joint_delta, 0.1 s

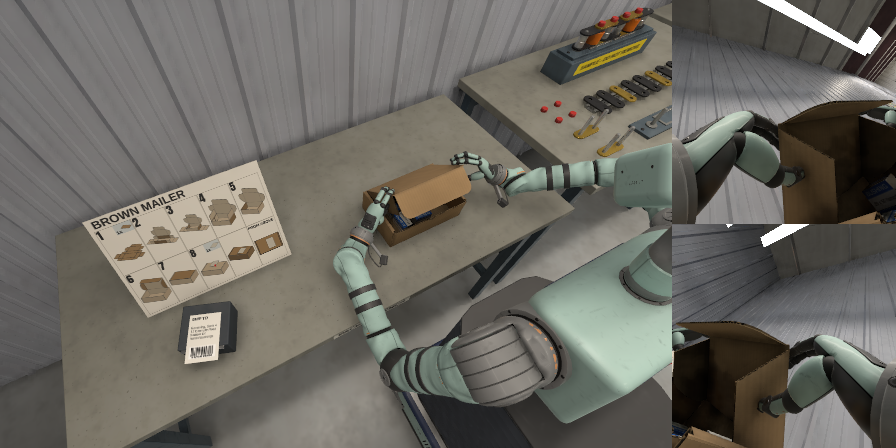R joints 51 59 -73 94 40 58 0, 524 -112 153, 47 84 -25, 18 18 97, 56, tips 13 6 105, 17 74 106, 4 74 106. L joints 18 14 1 94 138 -58 -71, 520 118 156, 49 -83 -25, -19 18 -97, 37, tips 12 -15 104, 17 -67 105, 3 -63 105. Torso joints 233. Base. Camera 60 495 896, 51 -24 -83, -45 -89 -2

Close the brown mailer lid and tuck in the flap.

R502498499498499500503499t500501500 L500500499498500498501499t501500500i500502500m500500500
